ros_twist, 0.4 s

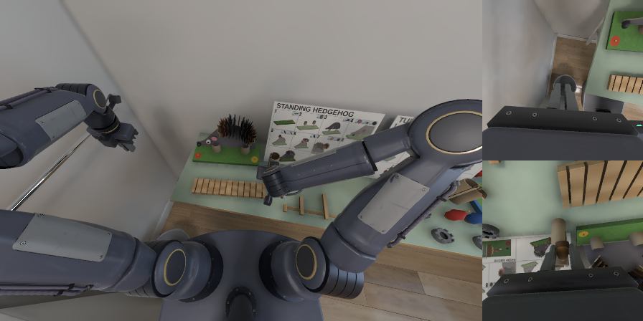R 399 -124 118, 65 -11 -75, 17 99 -1, 24. L 416 399 240, 16 12 -98, -8 -99 -14, 7. Base. Head 0 54. Camera 45 0 682, 58 0 -81, 0 -100 0

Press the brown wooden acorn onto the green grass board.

right_twist: {linear: {x: 0.129, y: 0.185, z: -0.078}, angular: {x: -0.05, y: -0.25, z: -0.81}}
right_gripper: {position: 0.000}
left_twist: {linear: {x: 0.000, y: 0.002, z: -0.001}, angular: {x: 0.00, y: 0.00, z: 0.00}}
left_gripper: {position: 0.009}
cmd_vel: {linear: {x: 0.000, y: 0.000}, angular: {z: 0.000}}
head: {pan: 0.00, tilt: 0.00}
